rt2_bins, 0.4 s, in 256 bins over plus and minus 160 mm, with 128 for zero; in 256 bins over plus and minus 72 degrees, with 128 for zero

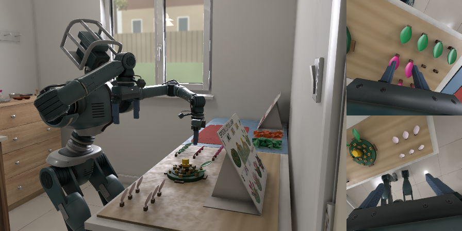R 377 -178 295, 0 0 -100, 0 -100 0, 110. L 427 332 94, -5 -2 -100, -33 94 0, 43. Base. Camera 1065 -1068 496, -48 86 -17, 88 48 0

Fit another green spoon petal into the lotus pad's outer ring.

0 128 128 128 128 128 128 0 79 195 126 128 130 113 155 128 128 128
